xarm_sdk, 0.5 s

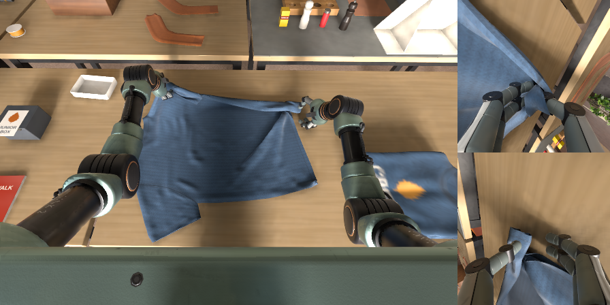R 673 -292 811, 59 19 -79, -74 -27 -61, 39, tips 0 -29 145, 12 27 147, -12 27 147. L 768 244 856, 64 -6 -77, 75 27 60, 0, tips 0 5 142, 12 -8 145, -12 -7 145. Base. Head 0 60. Camera 121 0 1471, 49 0 -87, 0 -100 0
right.set_servo_cartesian([672.9, -292.2, 810.8, -142.0, -1.2, -70.9])
right.set_gripper_position(261)
right.move_thumb(0.0, -28.5, 145.2)
right.move_index(11.5, 27.4, 146.6)
right.move_middle(-11.5, 27.2, 146.8)
left.set_servo_cartesian([768.4, 244.0, 856.1, 141.9, 12.6, 100.3])
left.set_gripper_position(0)
left.move_thumb(0.0, 4.6, 141.9)
left.move_index(11.5, -8.4, 145.1)
left.move_middle(-11.5, -7.4, 144.9)
base.move(0.0, 0.0, 0.0)
head.move(0.0, 60.2)

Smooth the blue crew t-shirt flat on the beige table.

right.set_servo_cartesian([711.1, -282.0, 808.8, -142.1, -1.2, -70.9])
right.set_gripper_position(265)
right.move_thumb(0.0, -29.3, 145.8)
right.move_index(11.5, 28.0, 147.0)
right.move_middle(-11.5, 27.8, 147.2)
left.set_servo_cartesian([768.7, 244.0, 856.0, 141.9, 12.6, 100.3])
left.move_thumb(0.0, -12.5, 131.7)
left.move_index(11.5, 7.7, 137.5)
left.move_middle(-11.5, 8.1, 137.5)
base.move(0.1, 0.0, 0.0)
head.move(0.0, 60.1)
